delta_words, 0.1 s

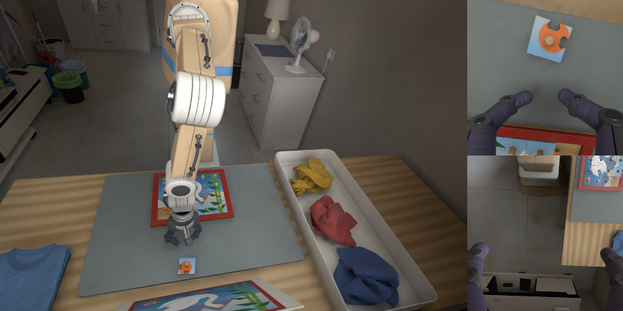R -390 189 858, 0 100 0, 19 0 -98, 126, tips 0 -74 146, 0 74 147. L -87 731 375, -1 100 -1, -92 -1 -38, 29, tips 0 23 146, 0 -22 146. Base. Camera 805, 7 68 73, 100 -10 0

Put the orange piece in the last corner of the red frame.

R right 0 tipaway 0 L right 2 near 11 cw 9 close 1t500500500i500500500 B500500500
